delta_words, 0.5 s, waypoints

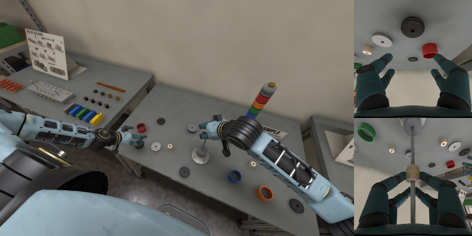R 127 458 316, -19 78 60, -95 0 -30, 19, tips 19 -17 130, 19 18 130, -19 5 130, -19 -5 130. L -215 615 378, 37 74 55, -83 0 56, 80, tips 18 49 131, 19 -48 131, -19 -48 131, -19 48 131. Base. Camera 710, 0 78 63, 100 0 0

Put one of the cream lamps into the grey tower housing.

R right 1 down 86 away 1 close 15t500513495i500478490m500481489r500519489 L right 0 open 1i500500500m500500500r500500500 B500500500
